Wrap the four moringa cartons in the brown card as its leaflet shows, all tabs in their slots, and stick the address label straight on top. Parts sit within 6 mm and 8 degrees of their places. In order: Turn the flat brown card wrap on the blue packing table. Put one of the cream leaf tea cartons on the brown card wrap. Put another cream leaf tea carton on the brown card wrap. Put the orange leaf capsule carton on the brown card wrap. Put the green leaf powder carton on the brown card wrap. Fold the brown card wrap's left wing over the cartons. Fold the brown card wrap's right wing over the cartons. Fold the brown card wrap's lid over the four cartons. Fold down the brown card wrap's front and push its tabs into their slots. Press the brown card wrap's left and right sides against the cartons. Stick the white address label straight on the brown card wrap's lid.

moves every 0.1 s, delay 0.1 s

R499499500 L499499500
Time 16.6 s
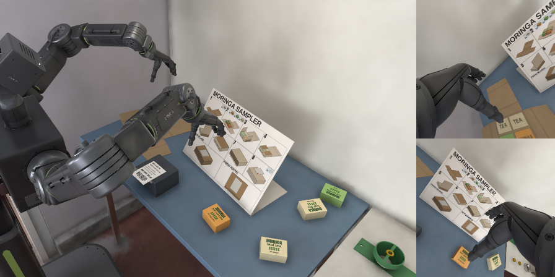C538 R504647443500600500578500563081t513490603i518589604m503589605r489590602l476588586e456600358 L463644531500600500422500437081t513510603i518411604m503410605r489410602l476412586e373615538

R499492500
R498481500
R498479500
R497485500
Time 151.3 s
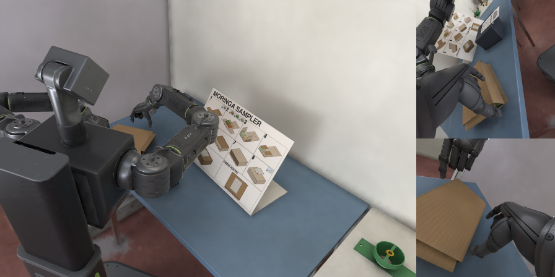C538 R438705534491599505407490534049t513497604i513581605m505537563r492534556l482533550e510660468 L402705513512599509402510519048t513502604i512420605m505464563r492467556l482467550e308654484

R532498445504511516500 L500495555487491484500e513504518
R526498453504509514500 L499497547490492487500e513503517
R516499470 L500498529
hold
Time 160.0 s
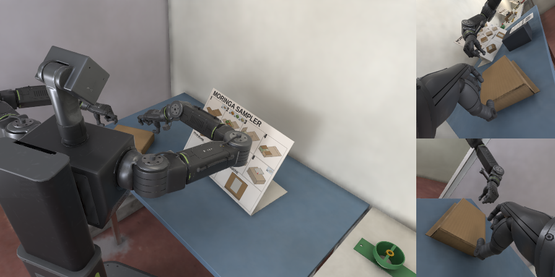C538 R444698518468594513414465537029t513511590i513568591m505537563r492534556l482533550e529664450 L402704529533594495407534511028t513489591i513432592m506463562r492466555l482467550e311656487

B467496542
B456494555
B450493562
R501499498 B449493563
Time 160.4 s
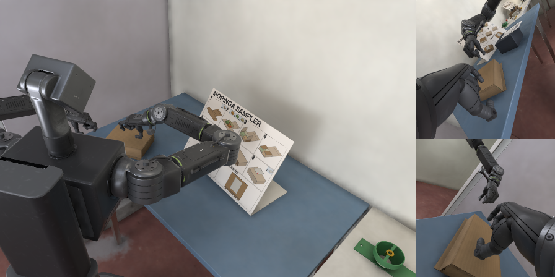C538 R423698502467594508409466522029t513511590i513568591m505537563r492534556l482533550e517664449 L379703507534594501406534497028t513489591i513432592m506463562r492466555l482467550e296656452

B454493558
B462494548
B473497534
B487499516
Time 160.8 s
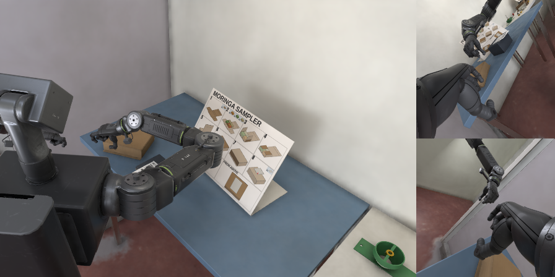C538 R406697485466594503407465509029t513511590i513568591m505537563r492534556l482533550e506664447 L362703483534594506407534483028t513489591i513432592m506463562r492466555l482467550e288656418

hold
hold
hold
hold
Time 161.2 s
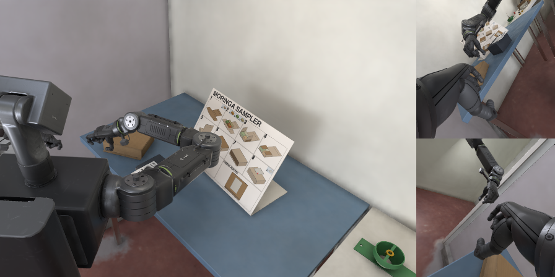C538 R405698486466594503407466509029t513511590i513568591m505537563r492534556l482533550e506664447 L361704484533594506408534483028t513489591i513432592m506463562r492466555l482467550e288656417

hold
hold
hold
hold
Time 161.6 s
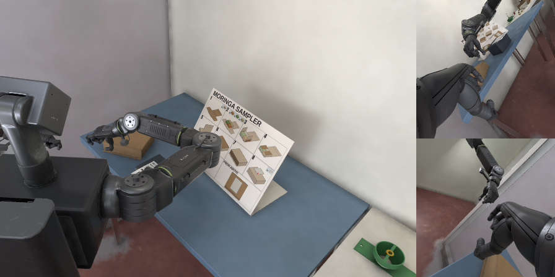C538 R405698485466594503407466508029t513511590i513568591m505537563r492534556l482533550e506664447 L361704483533594506408534483028t513489591i513432592m506463562r492466555l482467550e288656417

Lt501501502i500498503m500500502
Lt502506508i501492510m499498515
Lt501513512i503485512m498485532
Lt500518510i504482508m499457539
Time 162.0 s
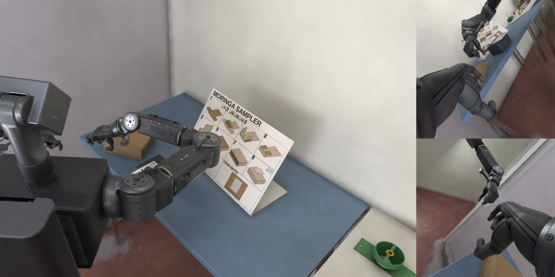C538 R405698485466594503407466508029t513511590i513568591m505537563r492534556l482533550e506664447 L361704483533594506408534483040t514495599i514423601m505462579r492466555l482467550e288656416

Lt501515505i505488503m501454528
Lt500508501i505495501m502465510
Lt499504499i503499500m501482500
hold
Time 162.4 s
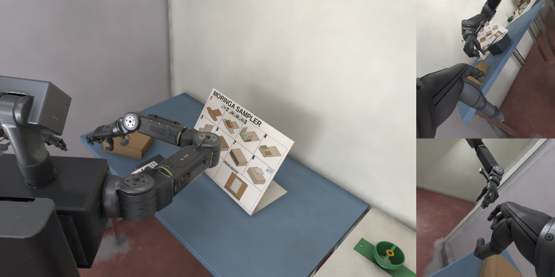C538 R405698485466594503407466508029t513511590i513568591m505537563r492534556l482533550e506664447 L361704483533594506408534483081t514510604i520412605m505415606r492466555l482467550e288656417

hold
hold
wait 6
R520497508499502499500 L519499488501496495500t499489502i500505501m500505500
R539495516498503499500 L539498477501493489500t499486502i500511501m500511500
